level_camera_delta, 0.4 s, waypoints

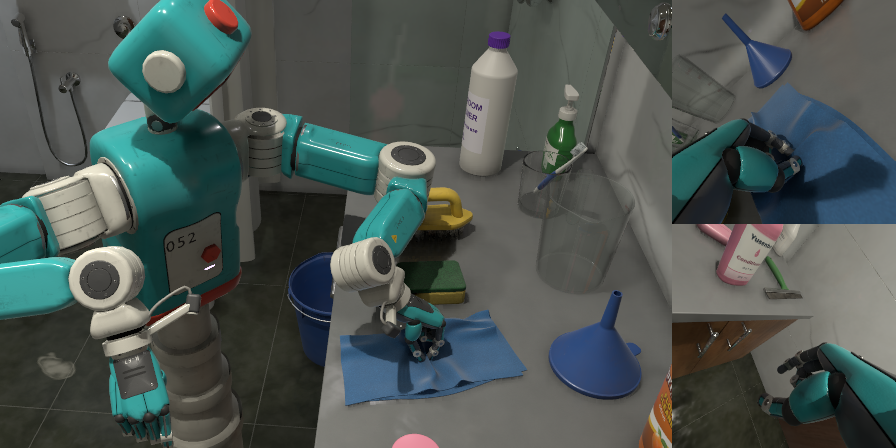R -166 550 421, 8 100 3, 34 0 -94, 15, tips 10 13 82, 9 48 83, 4 29 49, -7 26 43, -14 26 39. L 121 645 612, 4 98 -19, -97 -1 -25, 0, tips 12 -26 80, 11 -36 81, 4 -30 41, -7 -28 37, -15 -28 33. Camera 654, 0 58 82, 100 -1 0

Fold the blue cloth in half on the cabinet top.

R500500500500500500499t500500500i500500500m500500499r500500499l500500500 L499478496500501499500t500490496i502509496r500500500l500500500
